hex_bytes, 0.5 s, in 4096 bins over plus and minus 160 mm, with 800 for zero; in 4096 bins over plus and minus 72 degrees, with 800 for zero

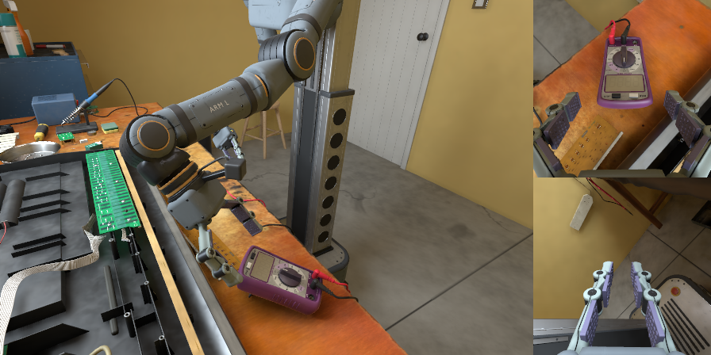R -88 464 961, 44 39 -81, -65 76 2, 24. L -21 345 375, 63 77 -15, -23 0 -97, 106. Camera 1178, 1 48 88, 100 -2 0

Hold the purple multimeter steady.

800800800800800800C4E7BC81499A80A7F980521D
